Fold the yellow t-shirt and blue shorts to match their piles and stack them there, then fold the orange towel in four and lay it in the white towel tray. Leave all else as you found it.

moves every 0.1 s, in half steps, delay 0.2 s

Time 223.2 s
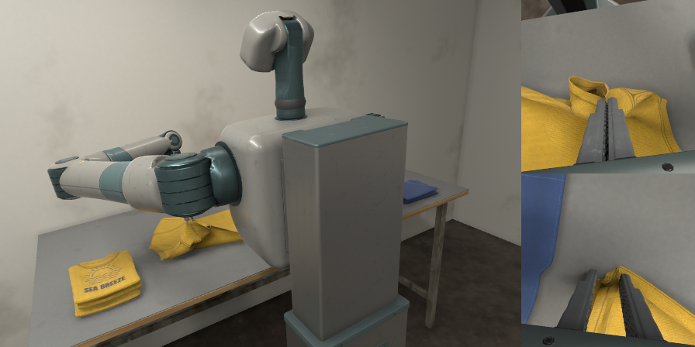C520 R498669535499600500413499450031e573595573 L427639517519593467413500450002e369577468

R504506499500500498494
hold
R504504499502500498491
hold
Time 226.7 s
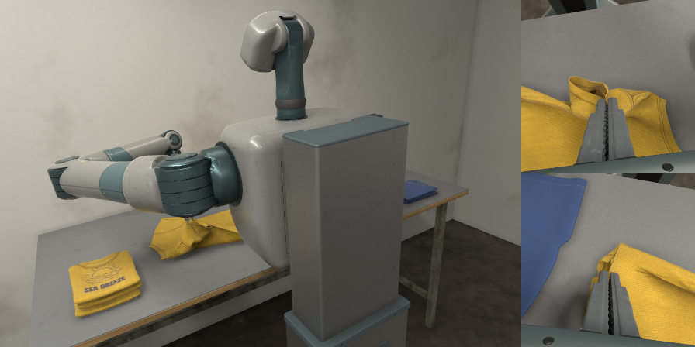C520 R492656547521590462414499450002e562588575 L427639517519593467413500450002e369577468

hold
hold
hold
hold
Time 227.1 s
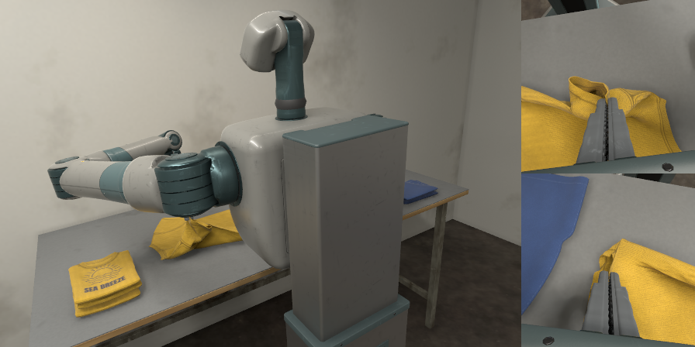C520 R491656549522590461414500450002e561587576 L427639517519593467413500450002e369577468

hold
R496486515
R501486508511500505500
R508486497515500508500
R514486486522500511500
R519488475524500513500
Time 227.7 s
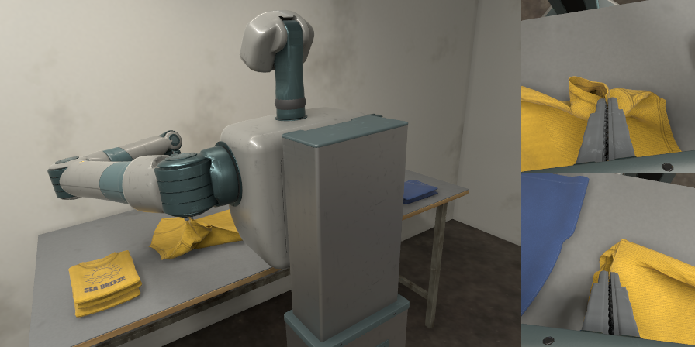C520 R492656548521591464414500450002e563587576 L427639517519593467413500450002e369577468

R526490466526502515500
R531492459527500517500e546482500
R534494455527500517500e544486498
R534494453526500515500
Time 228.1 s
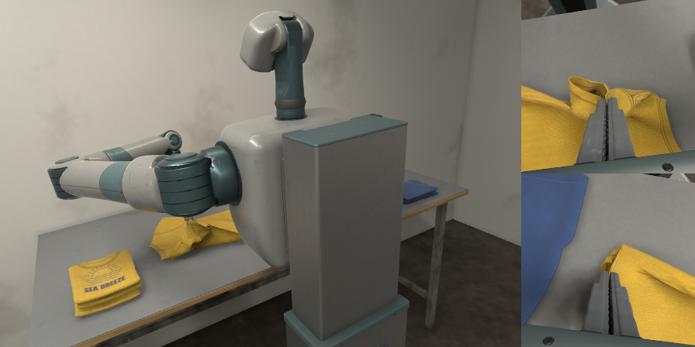C520 R496655543513596477413500450002e570585576 L427639517519593467413500450002e369577468

R532494451526500515500
R530496453524500513500
R527498460520500511500
R524498466516500510500
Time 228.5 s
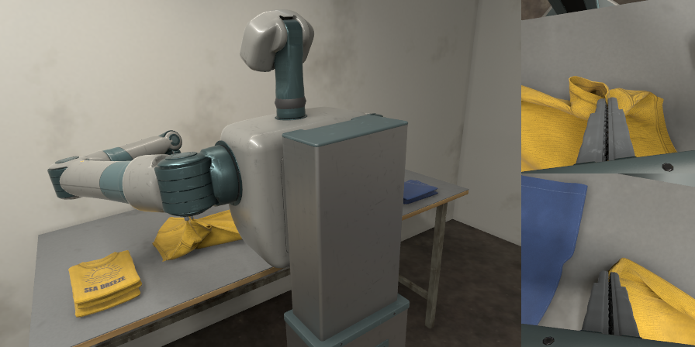C520 R501654536504600493413500450002e575584575 L427639517519593467413500450002e369577468

R517492479511500507500
R513484490
R510480497502500500500
R508478499
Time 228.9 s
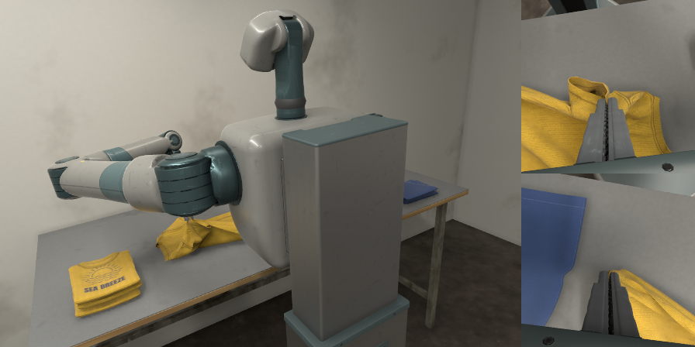C520 R504654532500600500413500450002e577585575 L427639517519593467413500450002e369577468

R508480501
R508480501
hold
hold
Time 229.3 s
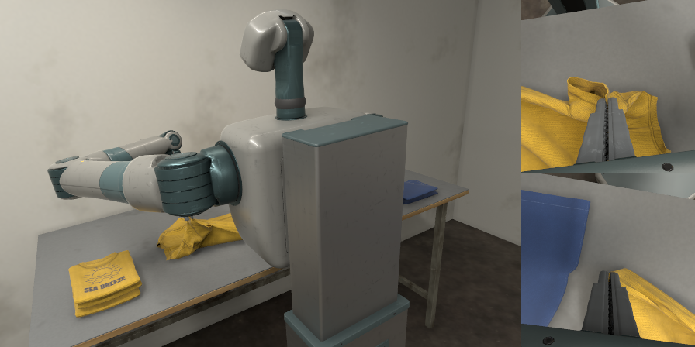C520 R506651533500600500413500450002e579583575 L427639517519593467413500450002e369577468

hold
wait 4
R504490499
R506486499
R508484501
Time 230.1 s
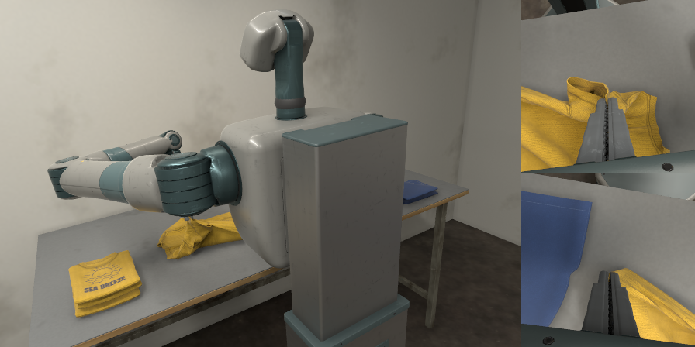C520 R506650532500600500413500450002e579582575 L427639517519593467413500450002e369577468

R508482501
R508482501
R508480501
hold
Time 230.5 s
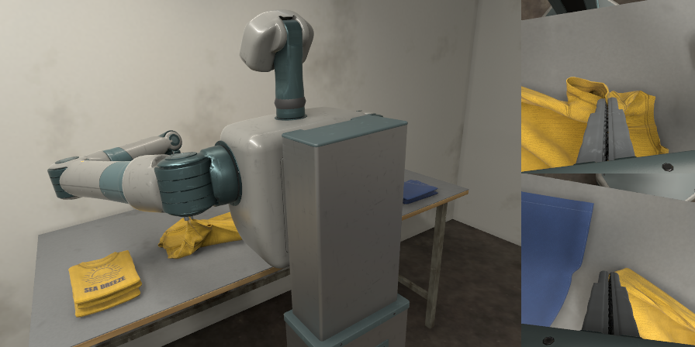C520 R507648533499600500413499450002e580581575 L427639517519593467413500450002e369577468

hold
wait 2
R502484500
R500480500
R496476499
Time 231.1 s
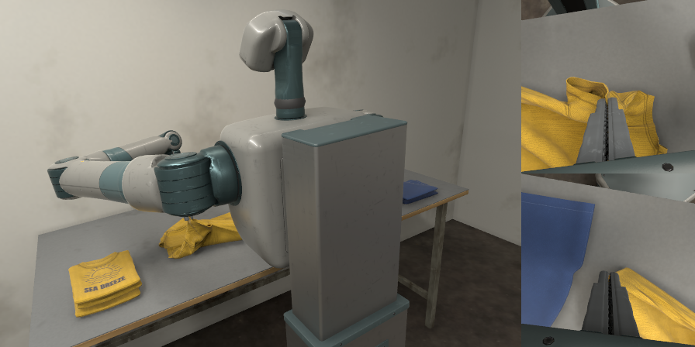C520 R507647533499600500413499450002e581580575 L427639517519593467413500450002e369577468

R496474499
R496472499
R498472498
R496470499
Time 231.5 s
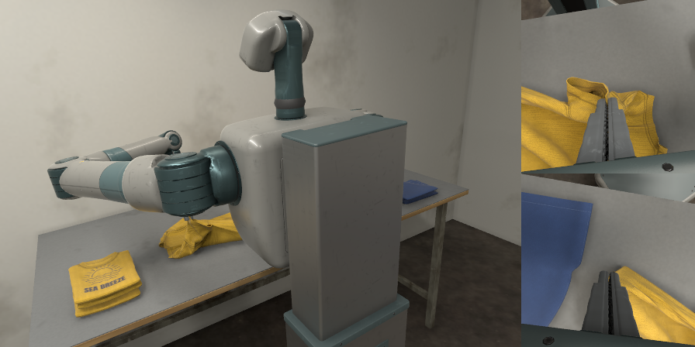C520 R506645532499600499413499450002e579579575 L427639517519593467413500450002e369577468

R496470501
R496472501
hold
hold
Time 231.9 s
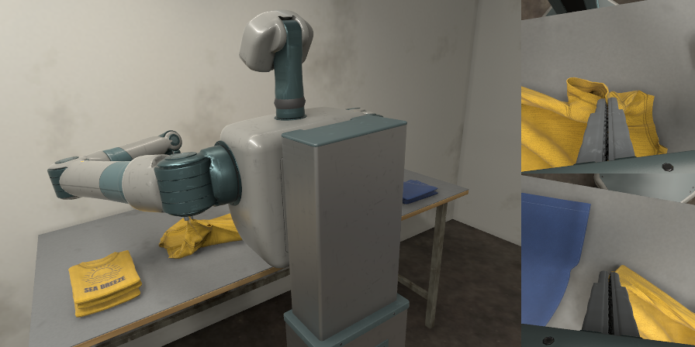C520 R505644532500600499413499450002e577578576 L427639517519593467413500450002e369577468

hold
R497490510497500496500
R491500519493500493500
R484510530487500492500
R481518537484500490500
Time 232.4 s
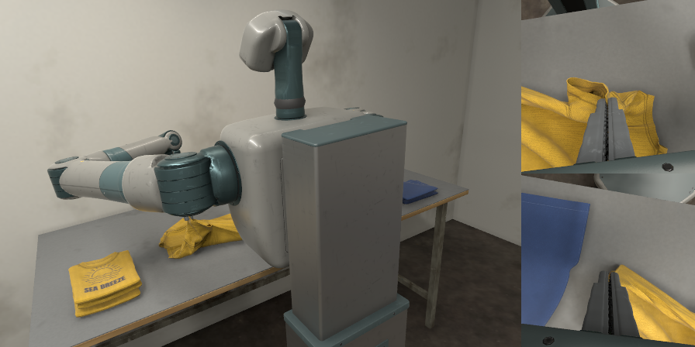C520 R504644532501600497414499450002e577579576 L427639517519593467413500450002e369577468

R475528540480500487500
R473536542478500485500
R472542542476500485500
R473544542476500485500
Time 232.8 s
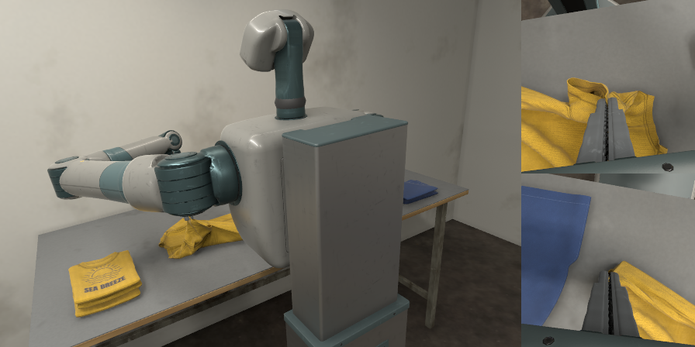C520 R501648538508599486414500450002e575582576 L427639517519593467413500450002e369577468

R475546540476502485500
R477546536476502485500e451526499
R478542531476500487500
R480538529478500489500
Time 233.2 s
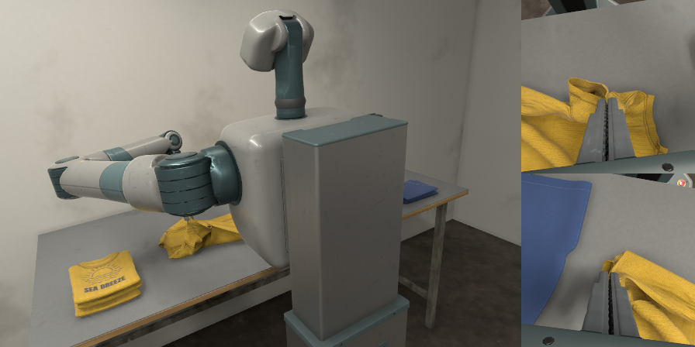C520 R496656545517594471413500450002e568587575 L427639517519593467413500450002e369577468

R483534525483500490500
R487528520487500492500
R488518518
R489510520497500496500
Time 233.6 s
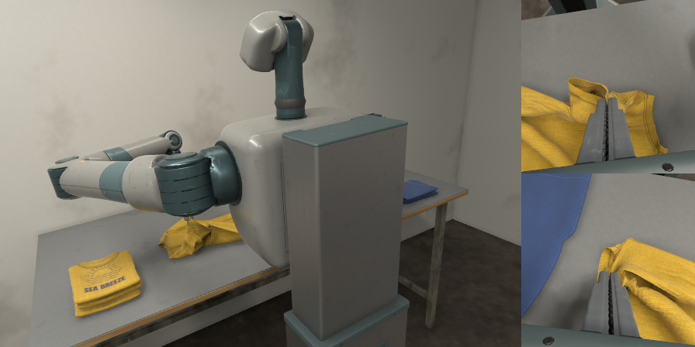C520 R493663550523588459413499450002e561591575 L427639517519593467413500450002e369577468

R489506520
R489504522
hold
R494498515
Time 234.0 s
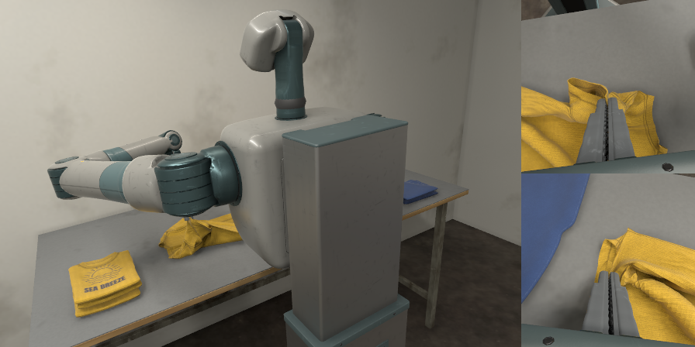C520 R491665552525586455413500450002e557592574 L427639517519593467413500450002e369577468

hold
hold
hold
R503496504
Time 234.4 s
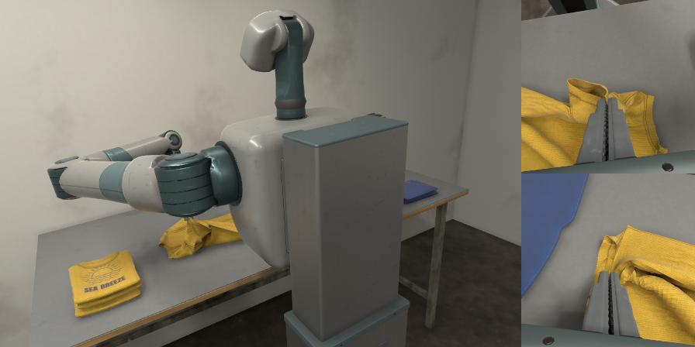C520 R491666552526585454413500450002e556593574 L427639517519593467413500450002e369577468

R508494497
R511494492
R513494488504500501523
R509492493504500501500
R505490493
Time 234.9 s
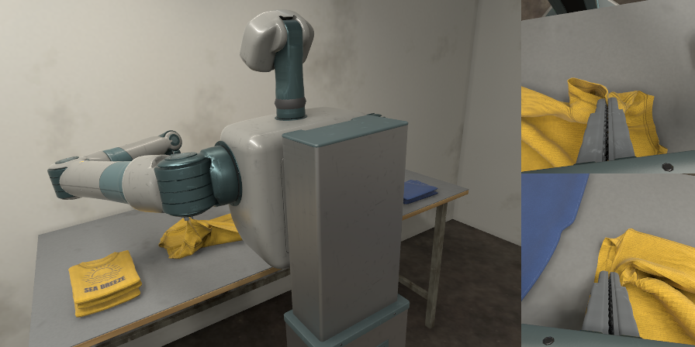C520 R492666551525586455413500450002e559592574 L427639517519593467413500450002e369577468

hold
R501492496502500502508
R501480494505500503500
R503464490509500505507
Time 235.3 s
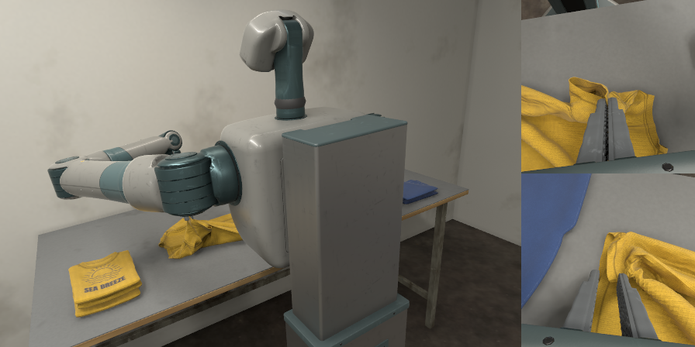C520 R493665551525587457413500450033e560592575 L427639517519593467413500450002e369577468

R502452488511500507500
R504450485513500506500
R505462481513500508500
R507480475515500508500
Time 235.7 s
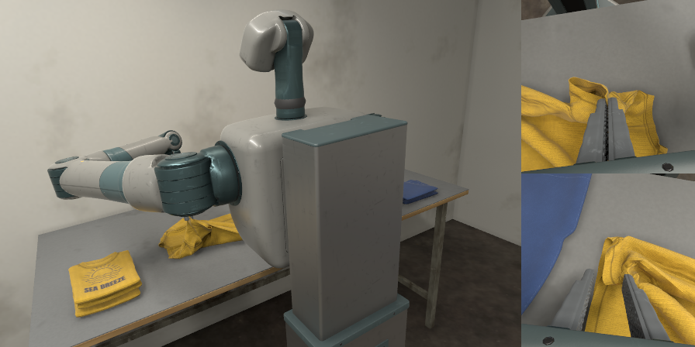C520 R493659549522589461413500450040e563588575 L427639517519593467413500450002e369577468

R510494468517500510500
R509502462520500511500
R510508456522500513500e520496499
R512512452524500513500
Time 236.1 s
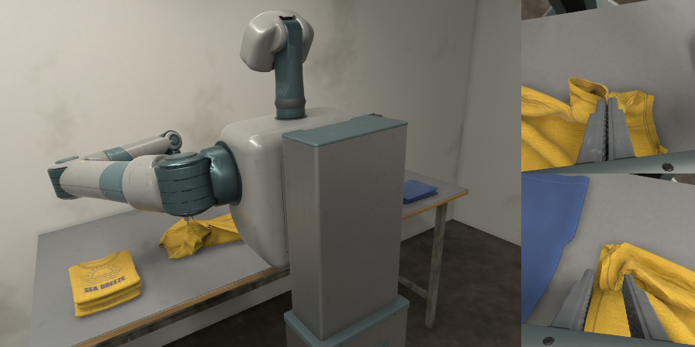C520 R494656545517594470413500450040e567586576 L427639517519593467413500450002e369577468

R512516452526500515500
R511520450526500515500
R512524452524500515500
R510524456522500513500
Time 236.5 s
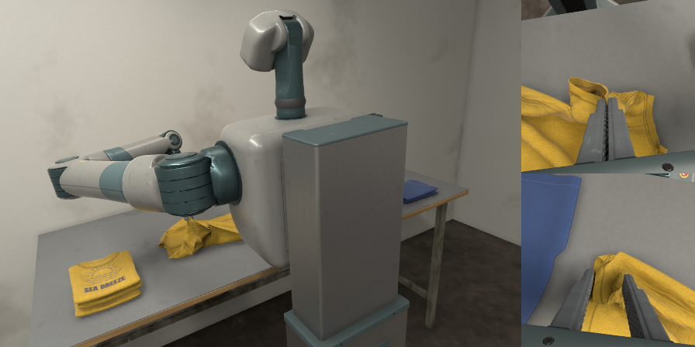C520 R496659538510598484413501450040e569586575 L427639517519593467413500450002e369577468

R509524462520500511500
R506520469516500510500
R503514477
R502508488505500503500
